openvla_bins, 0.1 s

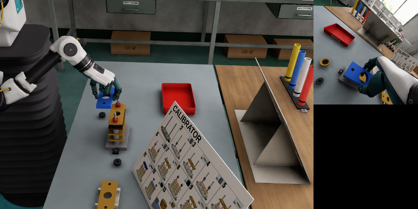R -186 -32 1221, -2 81 58, 100 3 -1, 46, tips 15 16 124, 24 77 125, 6 77 125, -10 43 55, -22 42 51. Base. Camera 1683, 3 -81 -58

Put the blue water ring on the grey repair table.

117 134 137 128 128 128 83 128 128 128 128 128 128 128 128 128 128 128 128 128 128 128 128 128 128
